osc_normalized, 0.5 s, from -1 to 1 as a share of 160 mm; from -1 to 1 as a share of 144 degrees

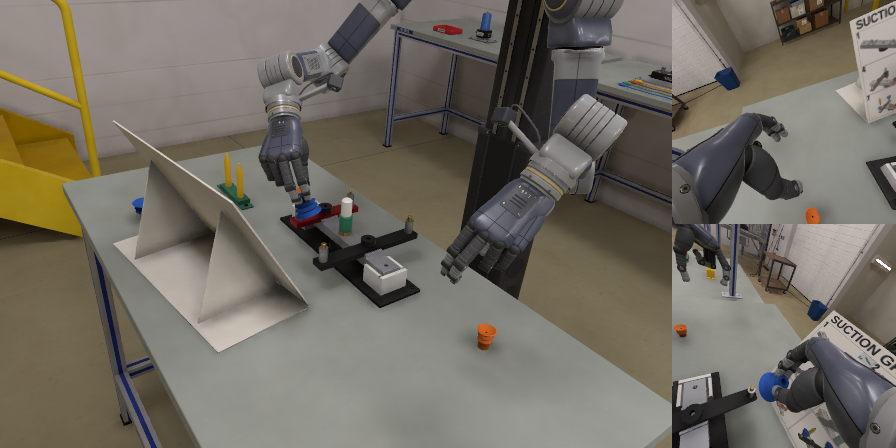R 509 41 191, -13 30 -94, 68 72 13, 12, tips 15 31 124, 23 56 125, 7 60 126, -10 41 57, -21 40 52. L 421 360 206, 3 -29 -96, -98 -20 3, 70, tips 15 -4 124, 24 -89 125, 6 -89 125, -10 -40 66, -21 -39 60. Base. Camera 962 792 635, -50 -71 -50, -83 55 5

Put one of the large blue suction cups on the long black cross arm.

[-0.133, 0.159, 0.166, 0.160, 0.090, -0.087, 1.00, -0.007, -0.036, 0.013, 0.004, 0.020, 0.004, -0.002, 0.019, 0.007, -0.003, 0.016, -0.012, -0.003, 0.008, -0.007, 0.007, -0.267, 0.085, -0.182, -0.025, -0.021, -0.47, 0.000, 0.000, 0.000, 0.000, 0.000, 0.000, 0.000, 0.000, 0.000, 0.000, 0.000, 0.000, 0.000, 0.000, 0.000, 0.000, 0.000, 0.000]
